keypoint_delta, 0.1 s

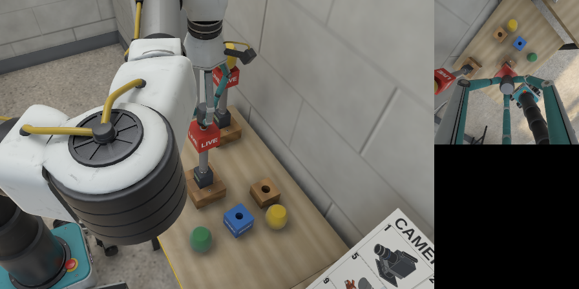R -9 553 538, 0 100 0, -74 0 -67, 28, tips 0 -19 199, 19 11 199, -17 10 199. Camera 864, 3 77 63, 100 -3 0

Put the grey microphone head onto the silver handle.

R500502502490500490512500509t500510497i486492495m512493496
